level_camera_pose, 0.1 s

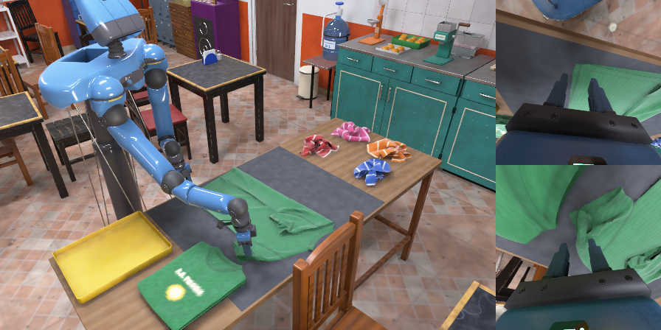R -36 1104 1047, 14 99 5, 1 -5 100, 38. L -342 1120 1473, 20 97 -14, 71 -4 70, 40. Base. Camera 1981, -2 56 83, 100 3 0
R491776512514599505501495600038 L414780618520597486571496570040 B500500500

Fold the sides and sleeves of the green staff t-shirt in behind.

R491776512514599505502495600038 L414780618520597486572496569040
